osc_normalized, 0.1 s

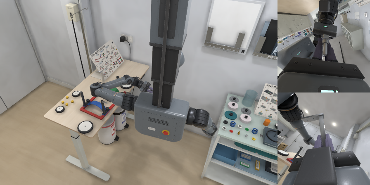R 311 107 1134, -28 63 72, 77 -29 56, 15. L 352 135 1092, -31 -95 -7, 77 -29 56, 15. Base. Camera -923 -158 2228, 71 24 -66, 32 -95 -1

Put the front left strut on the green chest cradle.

[0.000, 0.000, 0.000, 0.000, 0.000, 0.000, 1.00, 0.000, 0.000, 0.000, 0.000, 0.000, 0.000, 0.38, 0.000, 0.000, 0.000]
